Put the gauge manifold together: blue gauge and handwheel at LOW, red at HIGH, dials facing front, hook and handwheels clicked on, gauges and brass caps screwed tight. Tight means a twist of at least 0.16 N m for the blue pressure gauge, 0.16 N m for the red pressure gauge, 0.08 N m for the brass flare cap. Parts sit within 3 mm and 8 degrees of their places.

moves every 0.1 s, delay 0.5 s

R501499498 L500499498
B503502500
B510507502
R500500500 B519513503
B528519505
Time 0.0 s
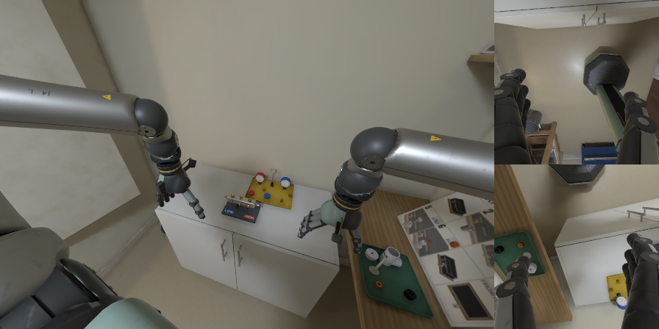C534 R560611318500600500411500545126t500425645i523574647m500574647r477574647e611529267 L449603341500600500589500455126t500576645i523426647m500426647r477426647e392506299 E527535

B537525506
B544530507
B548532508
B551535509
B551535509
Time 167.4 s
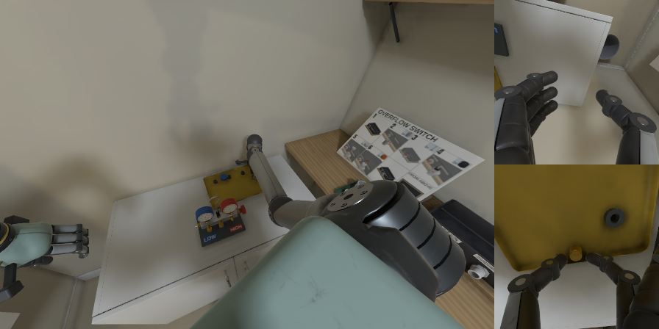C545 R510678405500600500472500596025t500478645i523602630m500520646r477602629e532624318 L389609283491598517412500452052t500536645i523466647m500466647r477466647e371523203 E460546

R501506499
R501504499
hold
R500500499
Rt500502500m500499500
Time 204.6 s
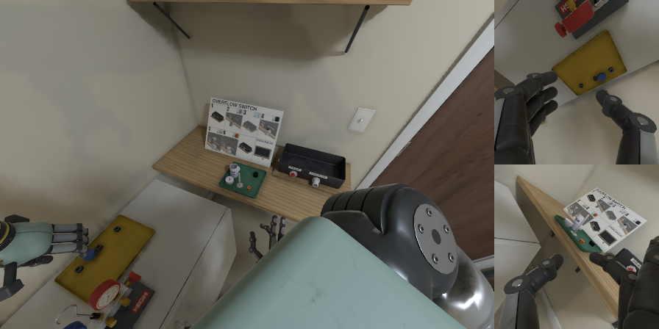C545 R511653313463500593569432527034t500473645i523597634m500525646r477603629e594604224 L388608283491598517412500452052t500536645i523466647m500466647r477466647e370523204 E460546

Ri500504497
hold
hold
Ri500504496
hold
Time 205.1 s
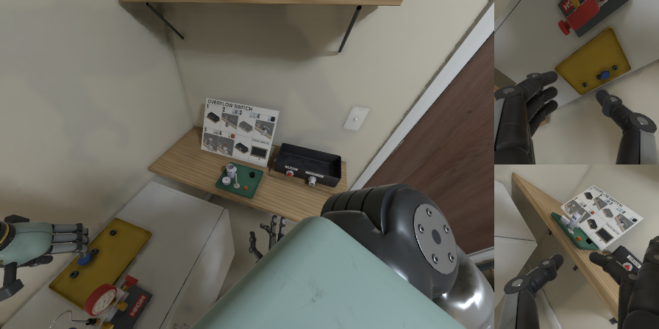C545 R511653313463500593569432527034t500473645i523597634m500525646r477603629e595604225 L388608283491598517412500452052t500536645i523466647m500466647r477466647e371523205 E460546

Ri500504497
E512500
E536500
E567500
E598500
E624500
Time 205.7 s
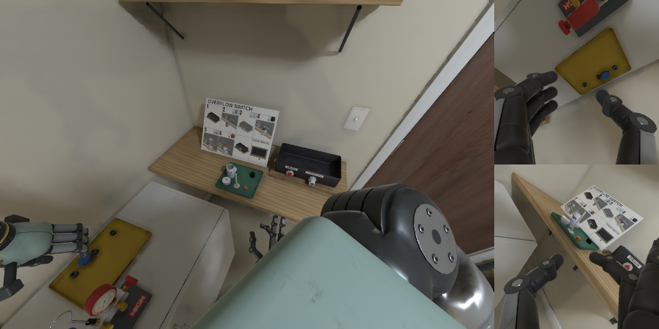C545 R511653313463500593569432527034t500473645i523599632m500525646r477603629e594604225 L388608283491598517412500452052t500536645i523466647m500466647r477466647e371523204 E460546

E644500
E653500
E654500
E645500
E625500
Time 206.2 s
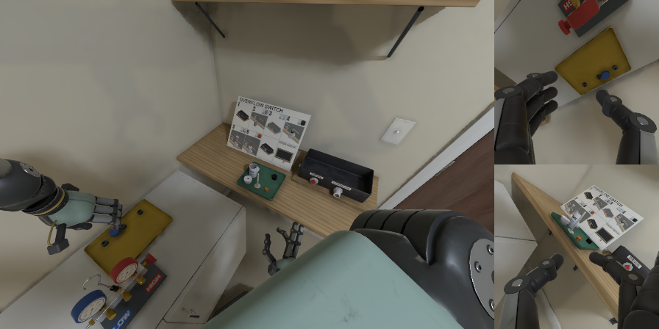C545 R526653310481500598572432514034t500473645i523603629m500525646r477603629e592604208 L400608302494598518405500469052t500536645i523466647m500466647r477466647e368523228 E470546

E598500
E565500
hold
hold
hold
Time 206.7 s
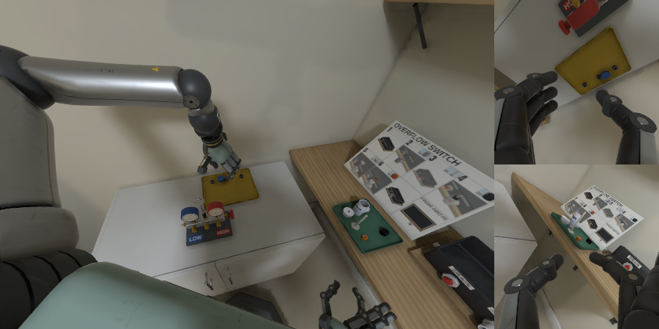C545 R577653263562500579558432454034t500473645i523603629m500525646r477603629e543604147 L489608354510598516414500552052t500536645i523466647m500466647r477466647e412523329 E520546

hold
hold
hold
hold
L501506505497490500500e504497499
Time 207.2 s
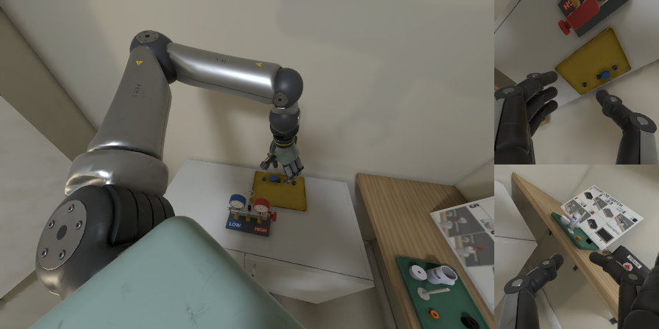C545 R584653234585500552538432437034t500473645i523603629m500525646r477603629e511604137 L534608350515598512438500579052t500536645i523466647m500466647r477466647e453523354 E540546

L503514512494480500500e508499500
L505523517493471500500e512508503
L506530519493466500500e514516506
L506532522494463500500
L505532525495463500500
L504531526495464500500
L503531527496463500500
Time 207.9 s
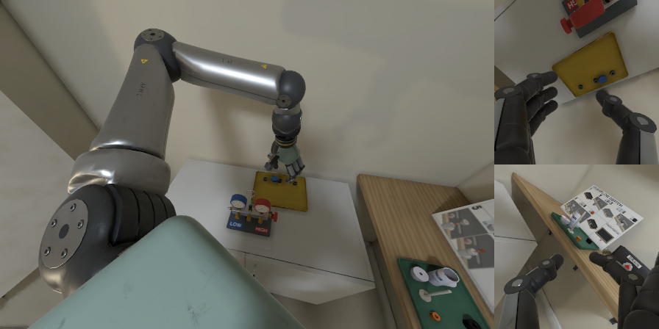C545 R584653234586500551538432437034t500473645i523603629m500525646r477603629e511604137 L535612353513599509427503569052t500536645i523466647m500466647r477466647e455522354 E541546

L503530527497463501500e515521503
L503530528497464501500e518518501
L503530530497464501500
L503529530498464501500
L503530531498464501500
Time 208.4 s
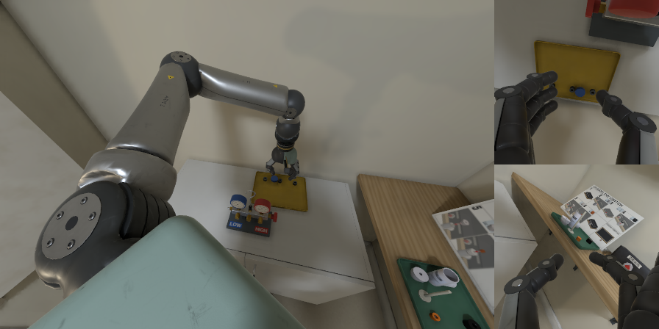C545 R584653233586500551538432437034t500473645i523603629m500525646r477603629e510604137 L537628364508600505401507514052t500536645i523466647m500466647r477466647e463534357 E541546

L502531530499464501500
L502531529500465501500
L502532527500466502500
L501532520500471501500
L501529513501478500500
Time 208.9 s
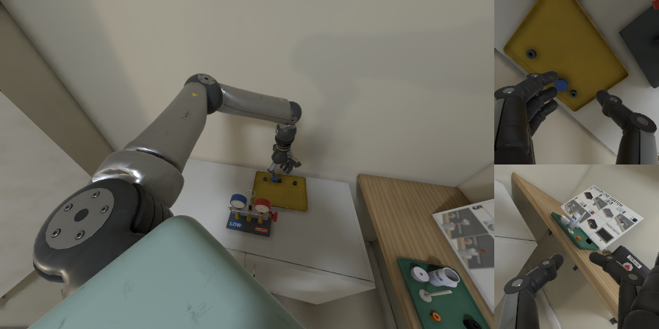C545 R584653233586500551538432437034t500473645i523603629m500525646r477603629e510604137 L539646382503600501420503440052t500536645i523466647m500466647r477466647e473545358 E541546

L500517506501489500500
L500505501501497500500
hold
hold
hold
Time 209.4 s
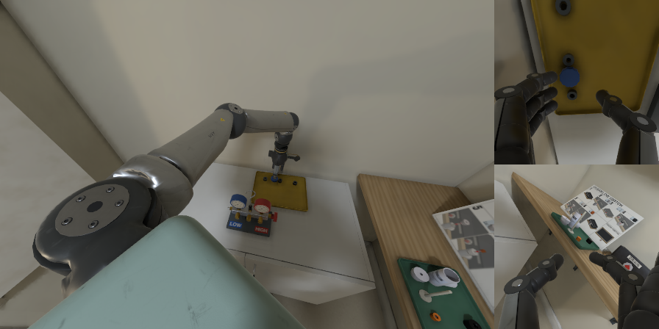C545 R584653233586500551538432437034t500473645i523603629m500525646r477603629e510604137 L541663397500600499468499405052t500536645i523466647m500466647r477466647e490563353 E541546

hold
L500499499
L501499499
hold
hold
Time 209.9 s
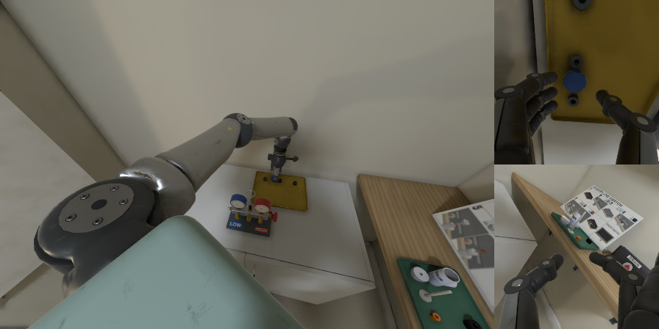C545 R584653233586500551538432437034t500473645i523603629m500525646r477603629e510604137 L541669399500600500483500402052t500536645i523466647m500466647r477466647e493567351 E541546

hold
L497507499
L496514499
L497517498
L499513499
L500508499
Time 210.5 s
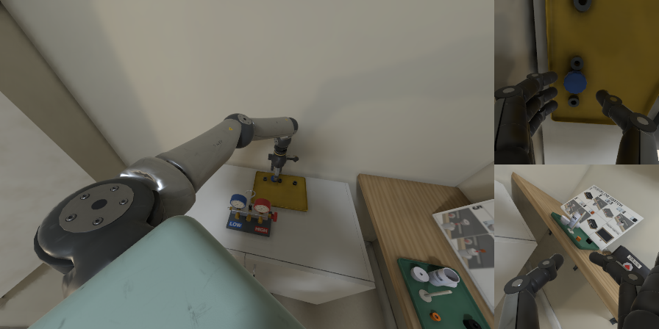C545 R584653233586500551538432437034t500473645i523603629m500525646r477603629e510604137 L541669399500600500482500402052t500536645i523466647m500466647r477466647e494567350 E541546

L500501499
hold
hold
hold
hold
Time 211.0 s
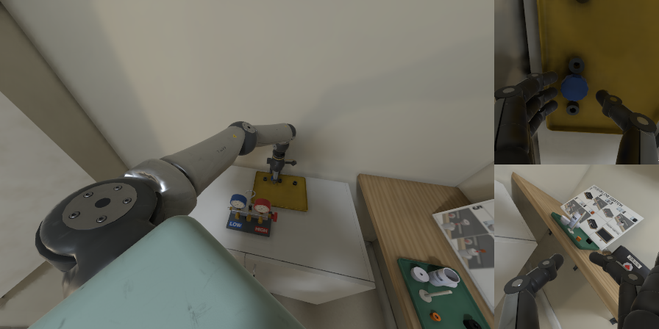C545 R584653233586500551538432437034t500473645i523603629m500525646r477603629e510604137 L540677399500600500482500402052t500536645i523466647m500466647r477466647e496572348 E541546

L499499499
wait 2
L499500498
L500502498
L500504498
L500506498
L500505498
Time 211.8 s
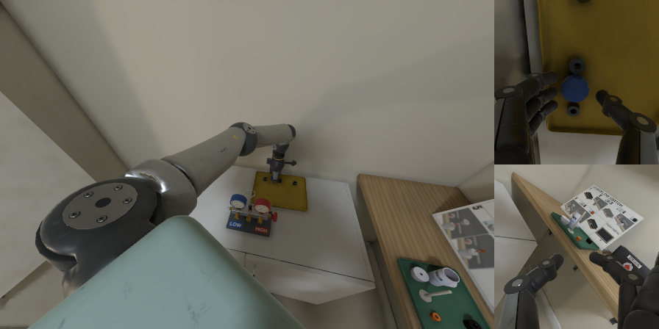C545 R584653233586500551538432437034t500473645i523603629m500525646r477603629e510604137 L540677400500600500482500402052t500536645i523466647m500466647r477466647e496573348 E541546

L500504498
L499502499
hold
hold
Lt500498500i500502500m500502500r500502500
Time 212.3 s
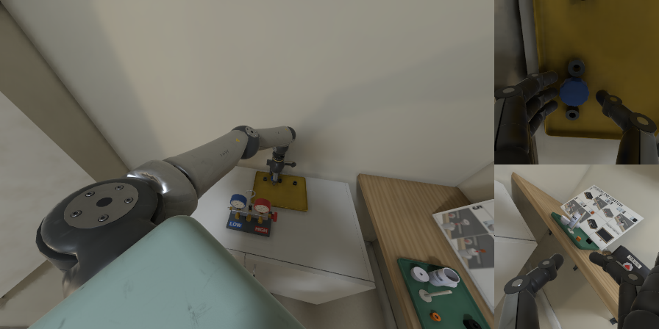C545 R584653233586500551538432437034t500473645i523603629m500525646r477603629e510604137 L540679399500600500482500402052t500536645i523466647m500466647r477466647e498574347 E541546

Lt500495500i500506499m500505500r500505500
L499499499t500491500i500509499m500508500r500509500
Lt500489500i500511500m500511500r500511500
Lt500493500i500505500m500505500r500505500
Lt500501500i500504500m500500499r500505500
Lt500495499m500504499r500501500
Lt500485495i500506498m500510497r500506498
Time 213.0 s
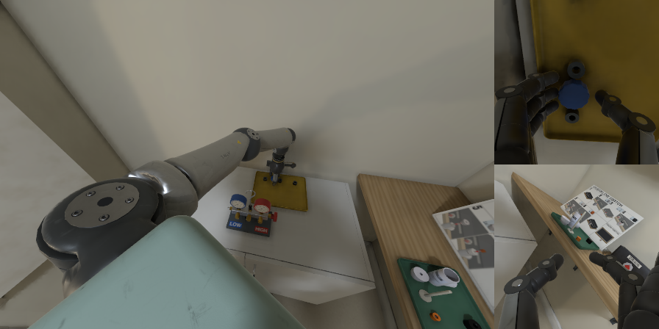C545 R584653233586500551538432437034t500473645i523603629m500525646r477603629e510604137 L540681399500600500482500402047t500534645i523469647m500469647r477469647e499576346 E541546

Lt500475491i500510496m500514496r500510496
Lt500476490i500510496m500516496r500511496
Lt500478492i500509498m500521495r500509498
Lt500480493m500523494r500505499
L499499498500501500500t500482493
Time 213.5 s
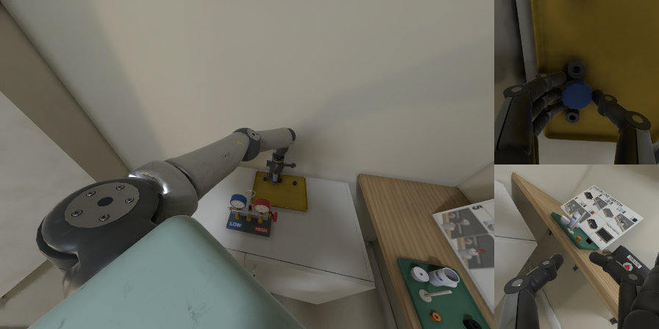C545 R584653233586500551538432437034t500473645i523603629m500525646r477603629e510604137 L540681399500600500482500402038t500528645i523477646m500472647r477477647e499576346 E541546

L499499498500500500500t500482494i500508498m500522494r500503499
L500498499t500483495i500506498m500521495
L500495499t500484495m500520495r500502500
L500490498t500485495i500505498r500501500
L499482499t500486495m500519495
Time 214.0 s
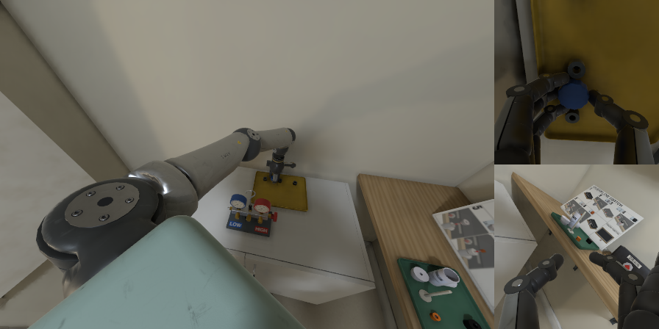C545 R584653233586500551538432437034t500473645i523603629m500525646r477603629e510604137 L540681399500600500482500402035t500523644i523482645m500470647r477484644e499576346 E541546

L498476499i500504499
L499482499t500487496m500518496
Li500503499r500501500
Lt500488496r500500499
hold
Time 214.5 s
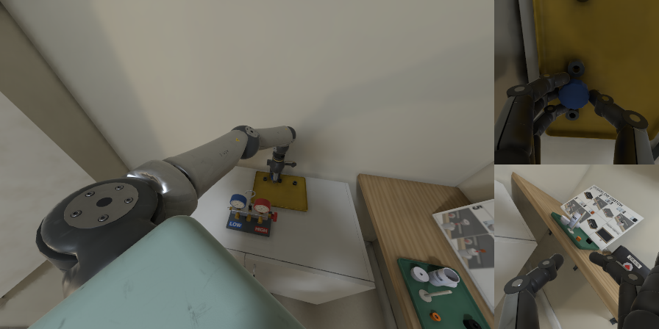C545 R584653233586500551538432437034t500473645i523603629m500525646r477603629e510604137 L540679399500600500482500402035t500524644i523482645m500471647r477484645e498574347 E541546

hold
hold
L494487500498500492500
L488476501497500484500e433481525
L479474502497503478500
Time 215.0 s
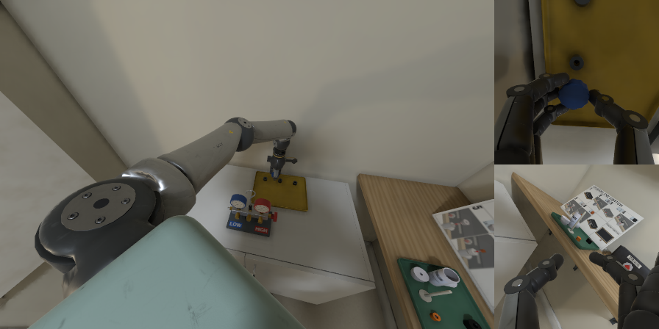C545 R584653233586500551538432437034t500473645i523603629m500525646r477603629e510604137 L540673399500600500482500402036t500524644i523482645m500471647r477484645e494570350 E541546

L475480499496508475500
L471486496497511474500
L470490493499511474500
L467493490501511474500
L465496488502511474500
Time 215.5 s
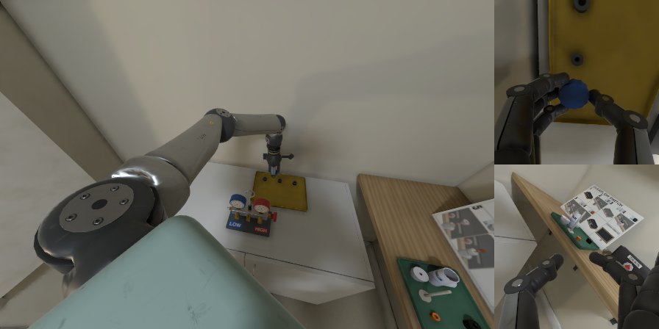C545 R583653233586500552538432437034t500473645i523603629m500525646r477603629e510604137 L538668400511599498482500402036t500524644i523482645m500471647r477483644e479566356 E541546

L462498485504511474500
L461500482505510474500
L460501478506509475500
L458502475507509475500
L459503474507508476500
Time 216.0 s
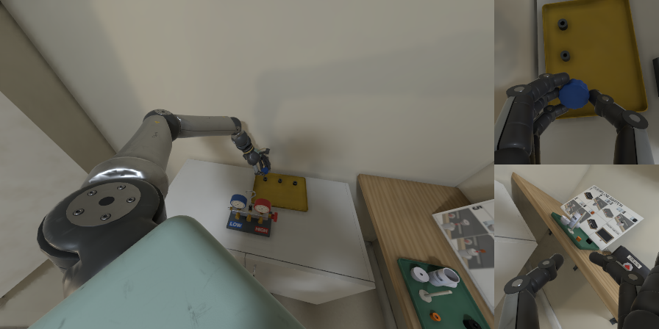C545 R584653233586500552538432437034t500473645i523603629m500525646r477603629e511604137 L522661397557581488465511407036t500524644i523482645m500471647r477483644e438566355 E541546

L460504473507506477500t500487496i500504499m500519495r500501501
L462505472507504479500
L465505471507504481500e493527484
L469504471507503482500e497535482
L469506469507503483500t500488497i500502500m500518495e497544475
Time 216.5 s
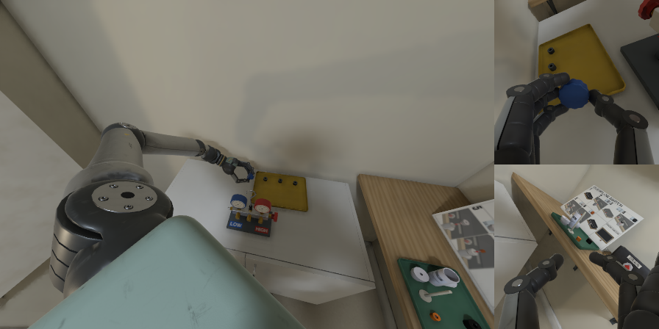C545 R584653233586500552538432437034t500473645i523603629m500525646r477603629e511604137 L504661388583553483460535416036t500524644i523482645m500471647r477483644e414570344 E541546

L470506469507502484500e497548468
L468507464508501485500t500489497r500499500e496547461
L467508457509501487500t500490497i500501499m500516495e492541455
L473508456507500490500t500491497m500515496e490526462
L486506461504500495500e489509477
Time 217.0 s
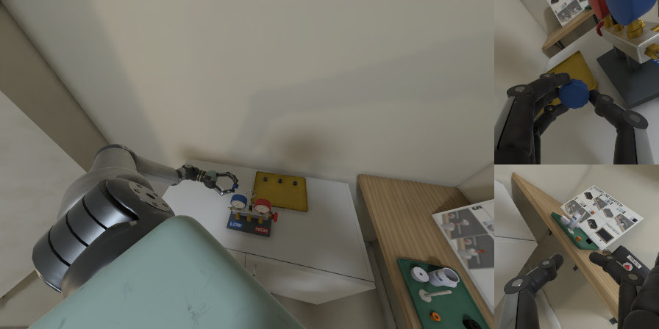C545 R584653233586500552538432437034t500473645i523603629m500525646r477603629e511604137 L482663372596519480472561426035t500524644i523482645m500471647r477483645e407582335 E541546

L496504474502500498500m500516496
L500501489501500499500t500489497i500501500m500517495
Lr500501500
Lt500488496i500502500m500518495r500502499
hold
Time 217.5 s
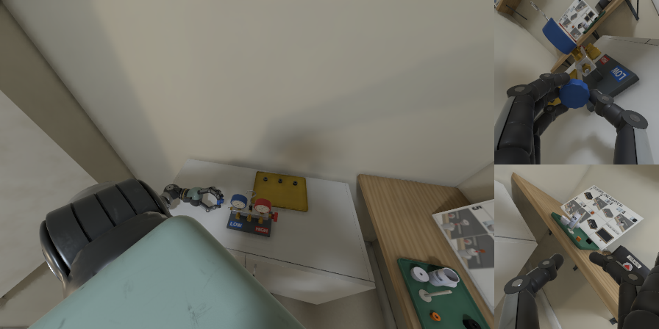C545 R584653234586500552538432437034t500473645i523603629m500525646r477603629e511605137 L467666352598501480486576436036t500525645i523482645m500471647r477483645e403601317 E541546

Lr500501500
L502500499
L503500500
hold
hold
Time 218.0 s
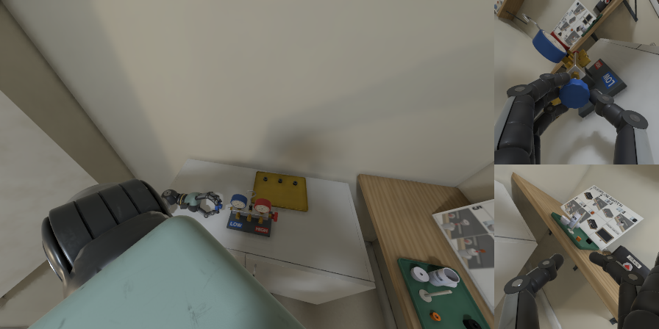C545 R584653234586500551538432437034t500473645i523603629m500525646r477603629e511604137 L466667348598500479487577437036t500525645i523483645m500471647r477483645e401601314 E541546

hold
L506500498500499499500
L512500497t500489497i500501500
L514500497500499499500
L511499498
L507499498
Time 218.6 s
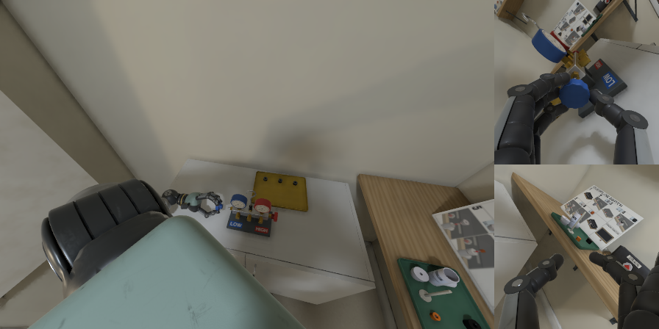C545 R584653234586500551538432437034t500473645i523603629m500525646r477603629e511604137 L467667348598500479487577437036t500525645i523483645m500471647r477483645e402601314 E541546

hold
Lm500517496
hold
hold
L502499499
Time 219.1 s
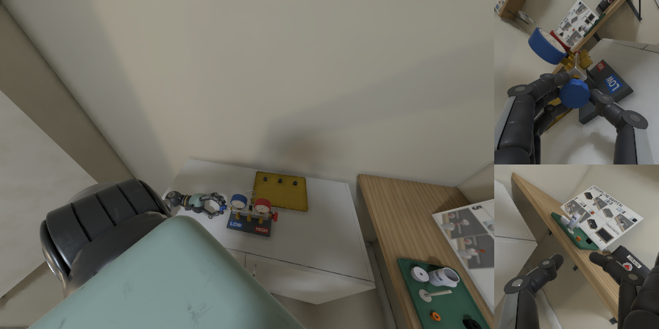C545 R584653234586500551538432437034t500473645i523603629m500525646r477603629e511604137 L472667347598498481489577437036t500525645i523483645m500471647r477483645e403601316 E541546

L504499498
L504499499
L505499499
L505499498t500490498
L505499498
hold
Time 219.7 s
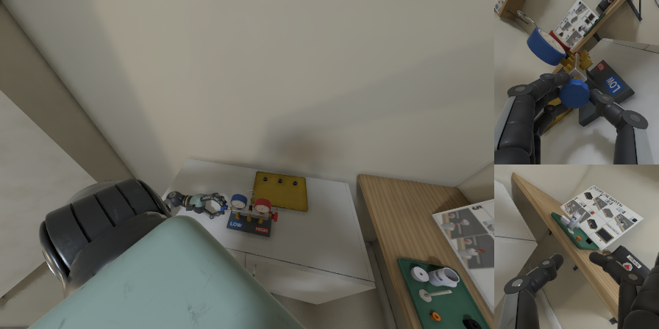C545 R584653234586500551538432437034t500473645i523603629m500525646r477603629e511604137 L473667347598498481489577437036t500525645i523483645m500471647r477483645e403600317 E541546

L502500499t500490497i500499500m500515496
Lm500513497r500499500
Lt500491497m500512497
Lt500492498
L503499499m500515496
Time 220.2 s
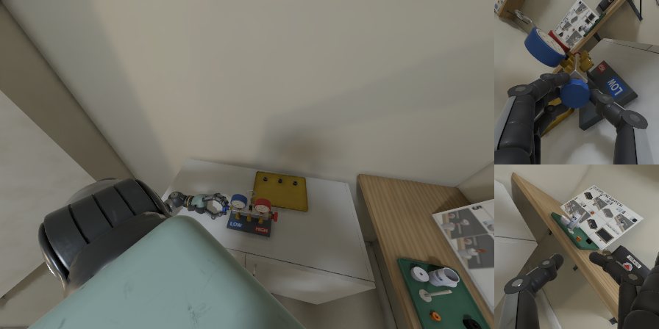C545 R584653234586500551538432437034t500473645i523603629m500525646r477603629e511604137 L475667346598498481489577437036t500525645i523483645m500472647r477484645e403599318 E541546

L506499499t500492498i500501500m500517496r500501500
L507499498
L507499498
Lt500491497m500514496
hold
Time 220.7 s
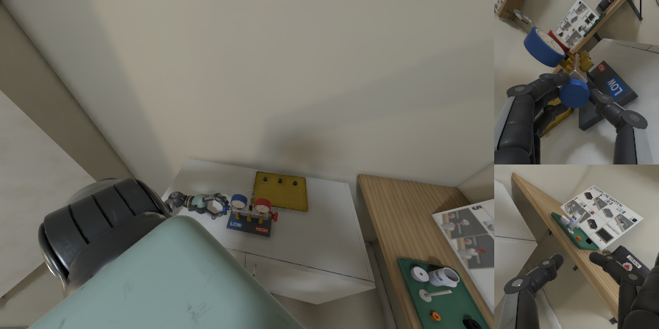C545 R584653234586500551538432437034t500473645i523603629m500525646r477603629e511604137 L475667346598498481489577437036t500525645i523482645m500471647r477483645e403599318 E541546

hold
Lm500517496
Lt500489497i500501500m500518496r500502499
L501499500i500502500
L498499500t500488497
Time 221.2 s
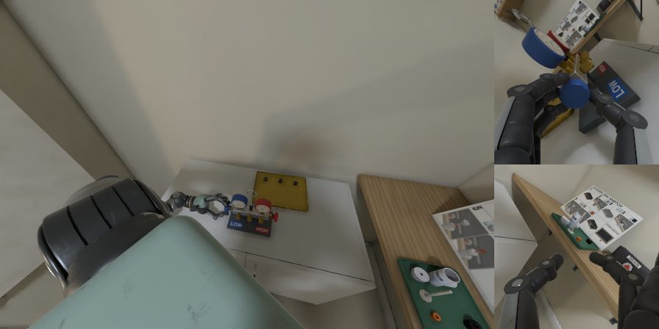C545 R584653233586500551538432437034t500473645i523603629m500525646r477603629e512604137 L477667346598498481489577437036t500525645i523482645m500471647r477483645e404598320 E541546

L498499500
hold
hold
L501500500t500492498i500501500m500512497r500501500
L502500500501500500500t500497499i500501500m500504499r500501500
L502500499500500500500t500501500i500499500m500499500r500499500
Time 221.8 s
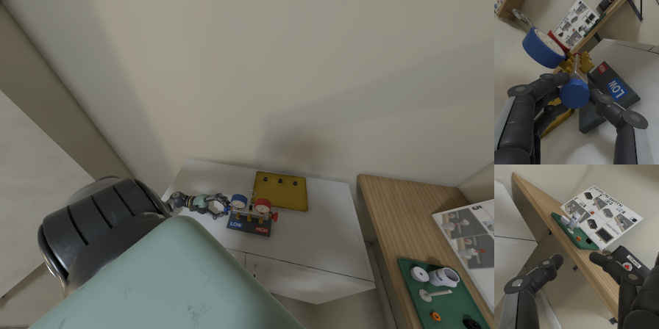C545 R584653233586500551538432437034t500473645i523603629m500525646r477603629e511604137 L476667346598498481489577437036t500525645i523482646m500471647r477484645e403598319 E541546

L502499499498500501500
L502499499500500501500t500501500i500499500r500498500
L501500500502500500500t500501500i500498500m500499500
Lt500503500i500496500m500497500r500496500
L499500500499500500500t500508500i500489500m500494500r500490501
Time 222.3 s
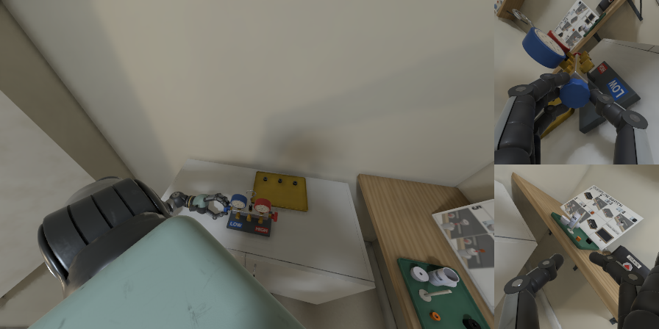C545 R584653234586500551538432437034t500473645i523603629m500525646r477603629e511604137 L476667346598498481489577437036t500525645i523482646m500471647r477484645e403599319 E541546

L496499500t500510500i500482500m500491499r500486501
L494499500t500510499i500484500m500491499r500485501
L489499502t500507500i500490501m500495500r500489501
L484498503501500501500m500499500
L476492502502500507500i500499500m500502500
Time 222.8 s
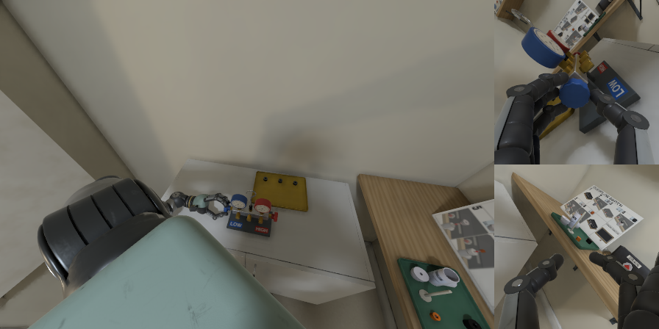C545 R584653234586500551538432437034t500473645i523603629m500525646r477603629e511604137 L476667346598499481489577437041t500527645i523480646m500469647r477481645e403598320 E541546

L470484502503500513500m500503500r500498500
L468479502504500517500m500503500
L470477500504500519500
L470475500504500520500
L473477499504500519500
